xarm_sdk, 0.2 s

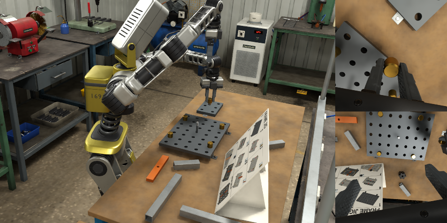R 401 44 448, 0 0 -100, 0 100 0, 110. L 438 280 135, 1 1 -100, 98 22 1, 24. Base. Camera 344 -1489 915, -6 90 -44, 99 9 4
right.set_servo_cartesian([401.1, 43.5, 448.0, 180.0, 0.0, -180.0])
right.set_gripper_position(850)
left.set_servo_cartesian([438.2, 279.9, 135.0, 179.6, -0.3, 102.8])
left.set_gripper_position(187)
base.move(0.0, 0.0, 0.0)

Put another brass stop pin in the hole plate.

right.set_servo_cartesian([401.1, 43.4, 448.0, 180.0, 0.0, -180.0])
left.set_servo_cartesian([419.5, 220.6, 137.0, 179.9, -0.1, 102.7])
left.set_gripper_position(109)
base.move(-0.2, 0.0, 0.0)
